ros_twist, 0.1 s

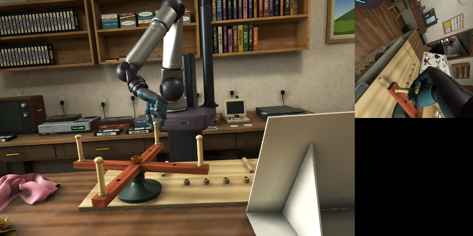R 415 67 165, 46 9 -88, -19 98 0, 2, tips 15 34 124, 17 58 126, 6 44 68, -10 41 60, -21 40 55. Base. Camera 1166 421 348, -92 -34 -19, -33 94 -7

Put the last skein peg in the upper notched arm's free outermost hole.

twist: {linear: {x: 0.000, y: 0.000, z: 0.000}, angular: {x: 0.00, y: 0.00, z: 0.00}}
gripper: {position: 0.000}
thumb: {thumb_x: -0.003, thumb_y: -0.021, thumb_z: 0.007}
index: {index_x: -0.005, index_y: 0.025, index_z: 0.008}
middle: {middle_x: 0.000, middle_y: 0.000, middle_z: 0.000}
ring: {ring_x: 0.000, ring_y: 0.000, ring_z: 0.000}
little: {little_x: 0.000, little_y: 0.000, little_z: 0.000}
cmd_vel: {linear: {x: 0.000, y: 0.000}, angular: {z: 0.00}}
